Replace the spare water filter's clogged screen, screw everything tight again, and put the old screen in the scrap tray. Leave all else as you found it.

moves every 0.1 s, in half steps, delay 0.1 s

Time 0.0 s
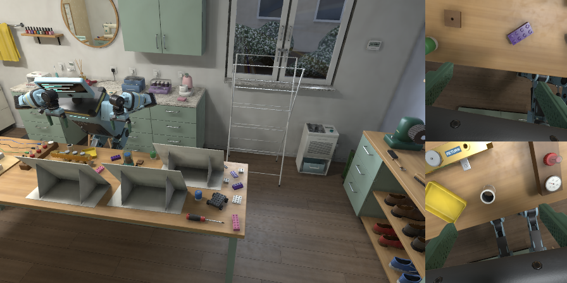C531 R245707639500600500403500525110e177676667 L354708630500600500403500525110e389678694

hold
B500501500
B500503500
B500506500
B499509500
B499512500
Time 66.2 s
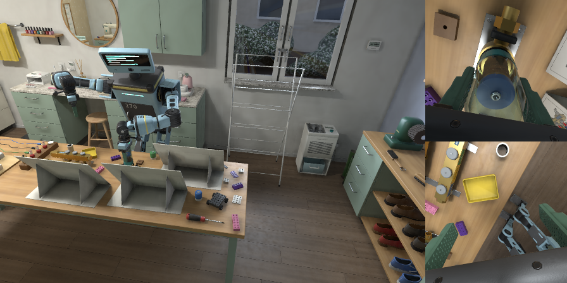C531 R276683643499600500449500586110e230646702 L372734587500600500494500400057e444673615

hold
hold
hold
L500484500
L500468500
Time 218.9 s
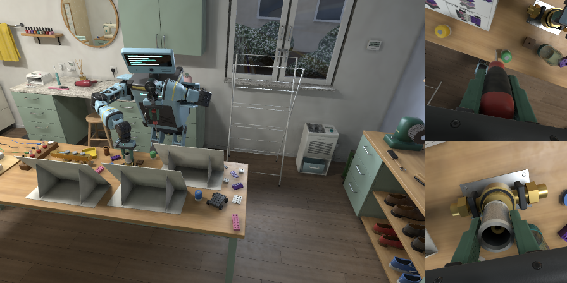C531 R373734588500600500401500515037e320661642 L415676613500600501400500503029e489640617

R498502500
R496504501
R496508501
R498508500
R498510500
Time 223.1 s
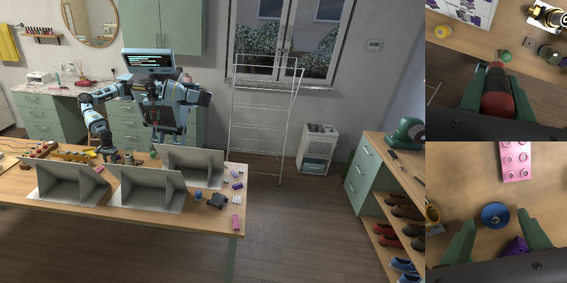C531 R336757603499600500403499524056e291668656 L415676613500600501400500503029e489641617

R500512500
R500504500
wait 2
R500502500500500500495
R500504500
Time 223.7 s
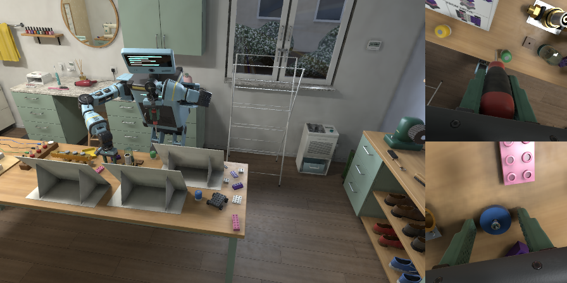C531 R336759603499600500403499524056e292670656 L415676613500600501400500503029e489641617

hold
R500502500500500500495
R500500500
R500500500500500500495
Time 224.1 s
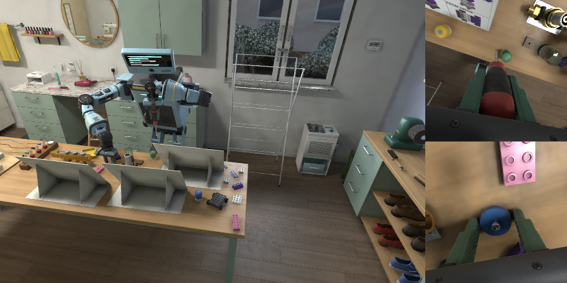C531 R336760602499600500403499524046e292670656 L415676613500600501400500503029e489641617

hold
R500500500500500500495
hold
R500500500500500500495
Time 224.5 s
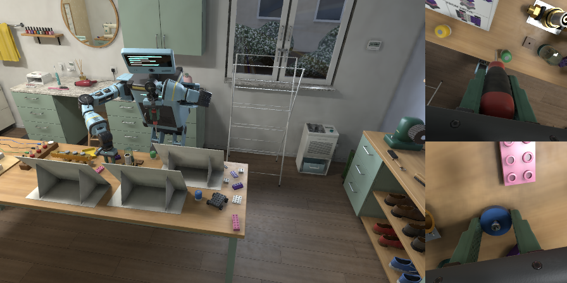C531 R336760602499600500403499524039e292670656 L415676613500600501400500503029e489641617

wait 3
R500486500
R500472500
R498460500
R500454500
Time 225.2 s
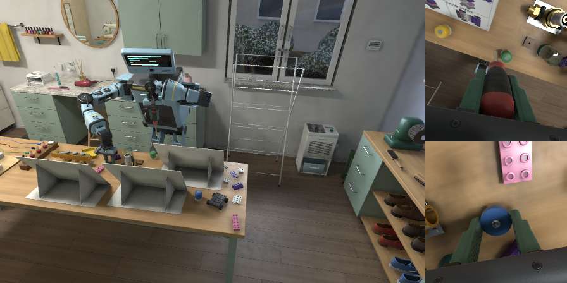C531 R335755603499600500403499524039e291668656 L415676613500600501400500503029e489641617

R504450497500498500500e498468502
R509450494502494500500
R521452492502490500500
R529456490500486500500
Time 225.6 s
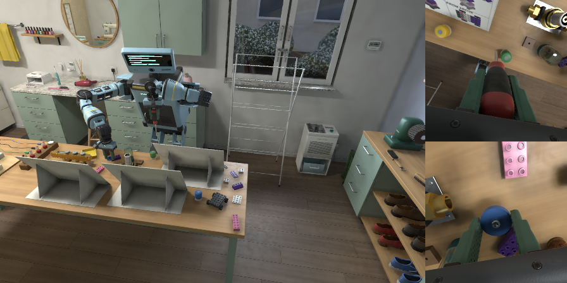C531 R337745602499600500402499521039e290663657 L415676613500600501400500503029e489640617

R534456487500482498500
R532458485500482500500
R530458486500482500500
R530456486500482500500
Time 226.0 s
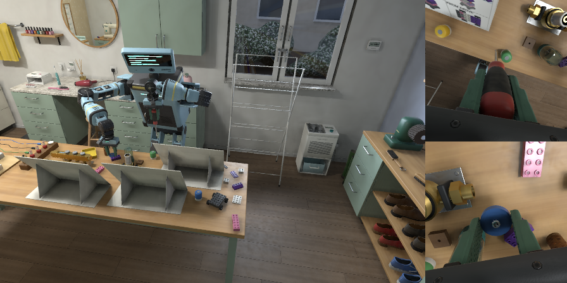C531 R344736599499600500400499508039e294659654 L415676613500600501400500503029e489640617

R530456488500482500500
R532456487500482498500
R532460485500482500500
R534464485500482500500
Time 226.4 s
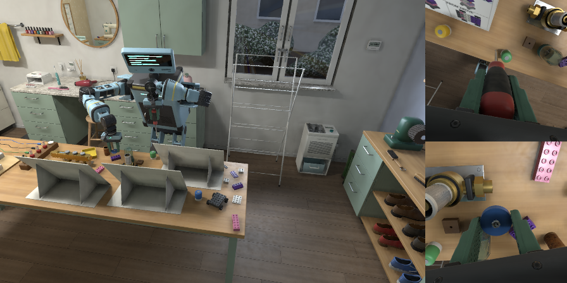C531 R350726596500600500400500495039e298655652 L415676613500600501400500503029e489640617

R540472484500482500500
R545484483500480500500e539490480
R551488481500480500500
R551488479498480500500
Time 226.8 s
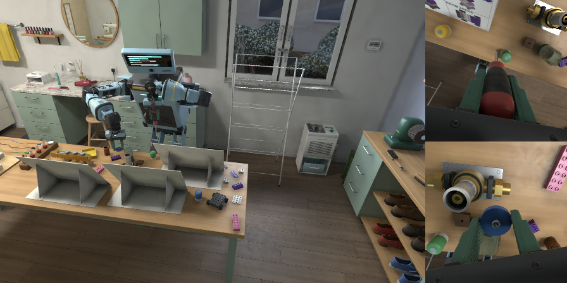C531 R359722593500600500402500480039e306653648 L415676613501600501400501503029e489641617

R549486480498480498500
R546496484500480500500
R534506489500486500500
R523514491500492500500
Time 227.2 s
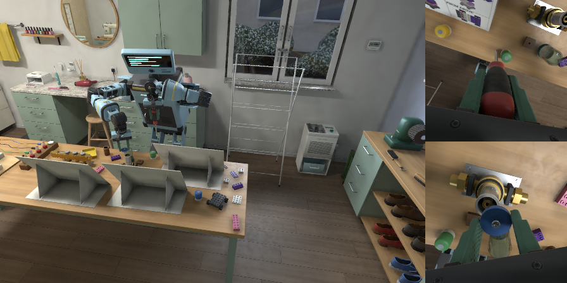C531 R369720589500600500406500466039e315653644 L415676613500600501400500503029e489641616

R511520494
R505518497
R502512498
hold
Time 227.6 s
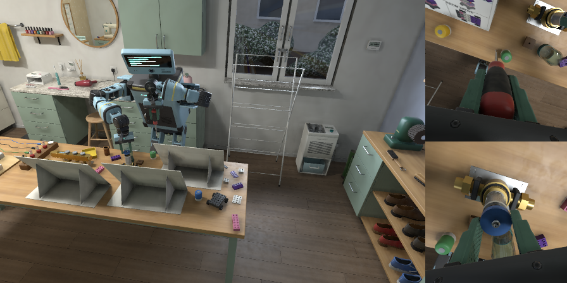C531 R372723587500600500407500464039e319656642 L415676613500600501400500503029e489641616

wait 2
R500502502
R500506502
R500508500
R500508500
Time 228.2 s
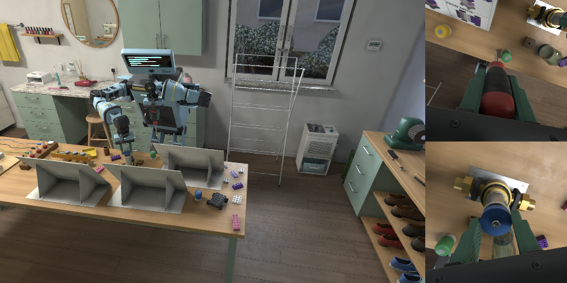C531 R372724588500600500407500464039e319656642 L415676613500600501400500503029e489641616

R500508500
R498506500
hold
R500502500
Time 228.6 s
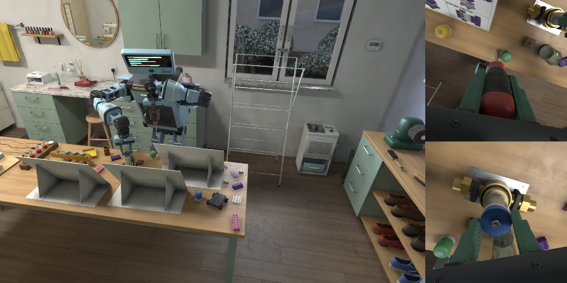C531 R372726587500600500407500464039e319657642 L415676613500600501400500503029e489641616

hold
hold
R500498500
hold
